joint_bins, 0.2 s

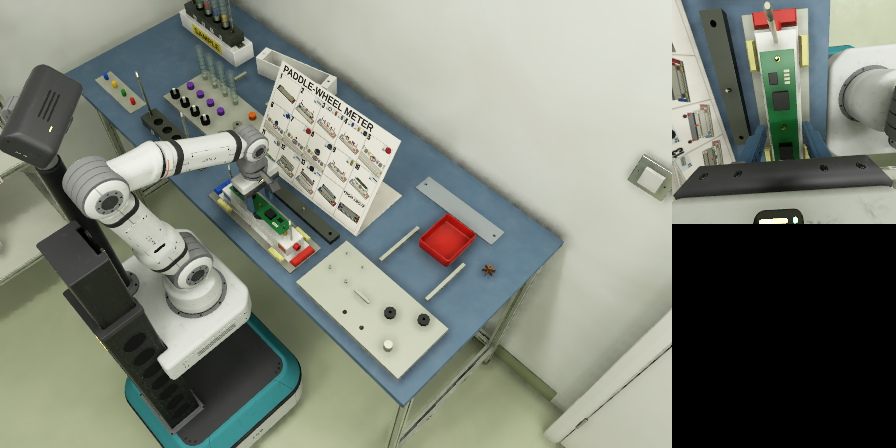R joints 2 -20 137 0 63 -91, 303 -8 82, 0 -1 -100, -100 0 0, 51. Torso joints 352. Base. Camera -207 -819 1356, 39 40 -83, 72 -69 0

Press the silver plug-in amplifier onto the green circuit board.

147 122 113 128 148 109 78 128 128 128 128
